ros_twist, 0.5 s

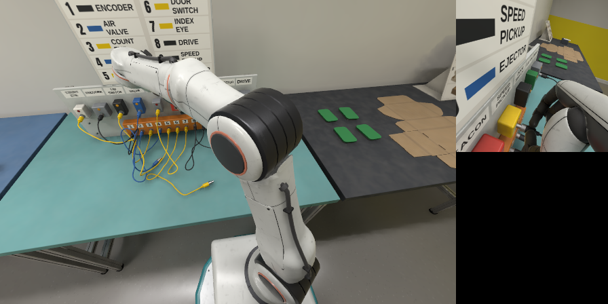R 623 204 993, 37 0 -93, 1 -100 0, 0, tips 25 51 155, 26 79 157, 9 64 89, -14 61 80, -31 59 72. Base. Head -8 49. Camera 19 147 1410, 65 -9 -75, -14 -99 0

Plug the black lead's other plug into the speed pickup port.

twist: {linear: {x: -0.001, y: 0.000, z: 0.000}, angular: {x: 0.00, y: 0.00, z: 0.00}}
gripper: {position: 0.000}
thumb: {thumb_x: 0.000, thumb_y: 0.002, thumb_z: 0.000}
index: {index_x: 0.000, index_y: -0.003, index_z: -0.001}
middle: {middle_x: 0.000, middle_y: 0.000, middle_z: 0.000}
ring: {ring_x: 0.000, ring_y: 0.000, ring_z: 0.000}
little: {little_x: 0.000, little_y: 0.000, little_z: 0.000}
cmd_vel: {linear: {x: 0.000, y: 0.000}, angular: {z: 0.000}}
head: {pan: 0.00, tilt: 0.00}
